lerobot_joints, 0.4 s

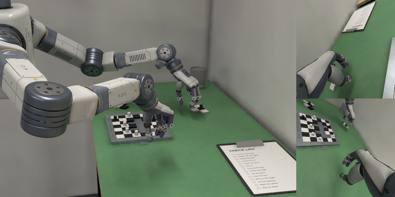R joints 66 68 -78 116 73 -48 8, 502 -232 903, 0 0 -100, 75 67 0, 30, tips 15 24 124, 24 70 125, 6 69 125, -10 40 66, -21 39 60. L joints 54 16 -37 63 50 -68 -17, 709 113 867, -1 0 -100, -77 64 1, 30, tips 15 -24 124, 23 -69 125, 6 -70 125, -10 -40 66, -21 -39 60. Torso joints 688. Base. Camera 265 -1307 1432, 18 92 -35, 98 -20 0
{"right_j1.pos": 66.2, "right_j2.pos": 68.2, "right_j3.pos": -78.2, "right_j4.pos": 115.8, "right_j5.pos": 73.2, "right_j6.pos": -47.6, "right_j7.pos": 7.5, "right_grip.pos": 31, "right_thumb_x.pos": 14.7, "right_thumb_y.pos": 24.3, "right_thumb_z.pos": 124.3, "right_index_x.pos": 23.7, "right_index_y.pos": 69.5, "right_index_z.pos": 125.0, "right_middle_x.pos": 6.0, "right_middle_y.pos": 69.3, "right_middle_z.pos": 125.1, "right_ring_x.pos": -9.6, "right_ring_y.pos": 39.9, "right_ring_z.pos": 66.1, "right_little_x.pos": -21.1, "right_little_y.pos": 39.1, "right_little_z.pos": 59.7, "left_j1.pos": 54.0, "left_j2.pos": 15.7, "left_j3.pos": -37.3, "left_j4.pos": 62.6, "left_j5.pos": 49.7, "left_j6.pos": -68.1, "left_j7.pos": -16.9, "left_grip.pos": 31, "left_thumb_x.pos": 14.8, "left_thumb_y.pos": -24.5, "left_thumb_z.pos": 124.4, "left_index_x.pos": 23.5, "left_index_y.pos": -69.3, "left_index_z.pos": 125.1, "left_middle_x.pos": 6.4, "left_middle_y.pos": -69.6, "left_middle_z.pos": 125.3, "left_ring_x.pos": -9.9, "left_ring_y.pos": -40.3, "left_ring_z.pos": 65.9, "left_little_x.pos": -21.5, "left_little_y.pos": -39.1, "left_little_z.pos": 59.6, "t1.pos": 687.6, "forward.pos": 0.0, "left.pos": 0.0, "turn_left.pos": 0.0}

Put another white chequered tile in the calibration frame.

{"right_j1.pos": 66.2, "right_j2.pos": 68.2, "right_j3.pos": -78.2, "right_j4.pos": 115.8, "right_j5.pos": 73.3, "right_j6.pos": -47.5, "right_j7.pos": 7.5, "right_grip.pos": 31, "right_thumb_x.pos": 14.7, "right_thumb_y.pos": 24.5, "right_thumb_z.pos": 124.3, "right_index_x.pos": 23.7, "right_index_y.pos": 69.5, "right_index_z.pos": 125.0, "right_middle_x.pos": 6.0, "right_middle_y.pos": 69.1, "right_middle_z.pos": 125.0, "right_ring_x.pos": -9.6, "right_ring_y.pos": 39.8, "right_ring_z.pos": 66.1, "right_little_x.pos": -21.1, "right_little_y.pos": 39.4, "right_little_z.pos": 59.2, "left_j1.pos": 58.6, "left_j2.pos": 13.4, "left_j3.pos": -36.0, "left_j4.pos": 50.3, "left_j5.pos": 42.1, "left_j6.pos": -62.3, "left_j7.pos": -7.7, "left_grip.pos": 31, "left_thumb_x.pos": 14.9, "left_thumb_y.pos": -24.5, "left_thumb_z.pos": 124.4, "left_index_x.pos": 23.5, "left_index_y.pos": -69.4, "left_index_z.pos": 125.1, "left_middle_x.pos": 6.4, "left_middle_y.pos": -69.8, "left_middle_z.pos": 125.3, "left_ring_x.pos": -10.0, "left_ring_y.pos": -41.0, "left_ring_z.pos": 65.3, "left_little_x.pos": -21.3, "left_little_y.pos": -39.1, "left_little_z.pos": 59.7, "t1.pos": 687.6, "forward.pos": 0.0, "left.pos": -0.1, "turn_left.pos": 0.0}
